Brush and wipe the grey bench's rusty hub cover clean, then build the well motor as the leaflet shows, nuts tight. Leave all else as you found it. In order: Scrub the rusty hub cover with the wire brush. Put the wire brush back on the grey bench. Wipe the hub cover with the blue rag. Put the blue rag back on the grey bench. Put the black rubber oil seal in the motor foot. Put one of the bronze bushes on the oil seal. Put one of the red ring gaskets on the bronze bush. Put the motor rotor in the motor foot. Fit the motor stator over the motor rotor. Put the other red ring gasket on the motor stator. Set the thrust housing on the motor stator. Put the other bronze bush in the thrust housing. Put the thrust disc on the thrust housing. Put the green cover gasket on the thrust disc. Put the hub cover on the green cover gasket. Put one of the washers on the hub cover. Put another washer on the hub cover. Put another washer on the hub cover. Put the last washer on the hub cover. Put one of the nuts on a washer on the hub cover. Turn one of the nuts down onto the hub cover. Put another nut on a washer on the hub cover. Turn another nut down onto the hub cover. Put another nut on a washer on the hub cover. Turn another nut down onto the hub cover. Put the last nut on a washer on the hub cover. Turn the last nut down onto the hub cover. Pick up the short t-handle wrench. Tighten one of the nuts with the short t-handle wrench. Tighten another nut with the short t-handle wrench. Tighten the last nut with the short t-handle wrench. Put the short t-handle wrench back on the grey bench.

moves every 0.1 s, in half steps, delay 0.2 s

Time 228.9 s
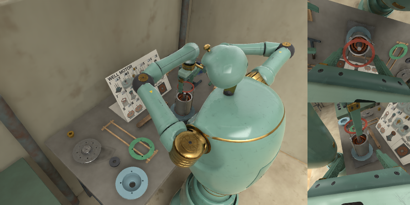C545 R571678479439558446434499575100e673638484 L546676460501600500436501423091e493631411

L501500498
hold
hold
L500504497
L500508497
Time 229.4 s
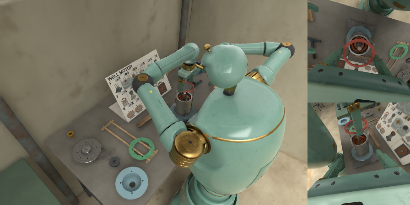C545 R571678479439558446434499575100e673638484 L546676459502600500436501423091e493632411

L500518497
L501528498
L501536498
L498540499
L498540499
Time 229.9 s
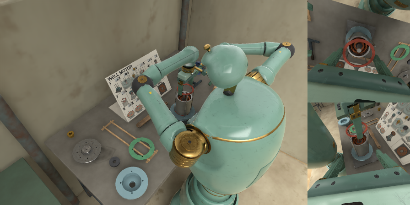C545 R571678479439558446434499575100e673638484 L546682459502600500436501423091e492635412

L498538499
L500530500e499528502
L501520498e500524500
L501512498
L501508498
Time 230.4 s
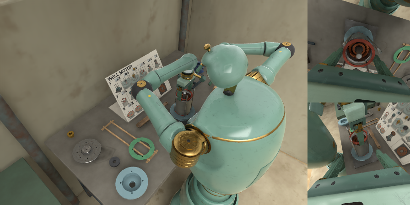C545 R571678479439558446434499575100e673638484 L546691459502600500436501423091e492642412

L500504500
hold
hold
hold
hold
L500502500
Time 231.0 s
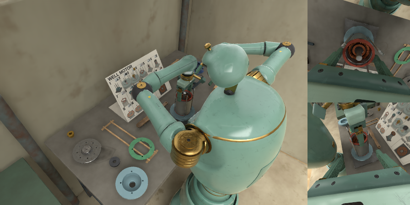C545 R571678479439558446434499575100e673637484 L546692459502600500436501423091e492643412

L500504500
L501506498
L501506498
L500506500
L500504500
hold
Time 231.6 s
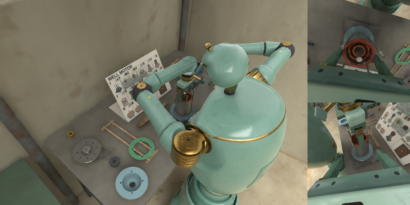C545 R571678479439558446434499575100e673637484 L546694459502600500436501423091e492644412

hold
hold
hold
L500504497
hold
hold
L501504498500500500512
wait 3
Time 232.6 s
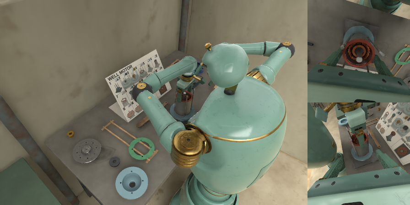C545 R571678479439558446434499575100e673638484 L546694459501600500436501423103e492645412

hold
hold
L500482500
L500462500
L500440500
L501426498500500500503
